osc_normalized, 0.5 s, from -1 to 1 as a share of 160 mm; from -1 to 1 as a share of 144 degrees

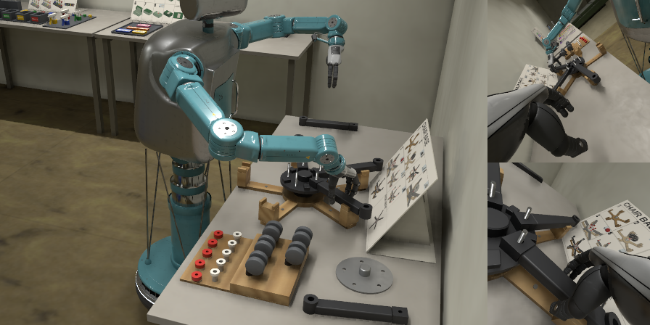R 611 -246 76, 0 0 -100, 59 81 0, 54, tips 16 12 124, 24 81 126, 6 81 125. L 466 344 240, 1 0 -100, -26 97 0, 54, tips 16 -12 125, 24 -81 126, 6 -81 126. Base. Camera 751 -1742 941, -26 85 -46, 95 30 2

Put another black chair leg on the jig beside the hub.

[-0.103, -0.073, 0.321, 0.000, 0.000, 0.017, -0.13, 0.000, 0.000, 0.000, 0.000, 0.000, 0.000, 0.000, 0.000, 0.000, -0.030, 0.267, -0.297, 0.000, 0.000, -0.020, -0.16, -0.001, 0.007, 0.000, 0.000, -0.007, 0.000, 0.000, -0.015, 0.000, 0.000, 0.000, 0.000]
